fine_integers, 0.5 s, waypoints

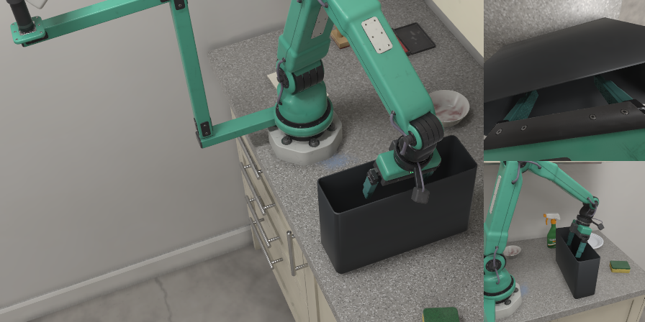R 340 65 161, -32 -6 -94, 0 -100 7, 109. Camera 1284 -429 1385, -67 14 -73, 32 94 -11
33962,6549,16103,30345,-143,-5067,10931

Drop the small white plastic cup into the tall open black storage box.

33996,6552,26136,30348,-143,-5054,10931
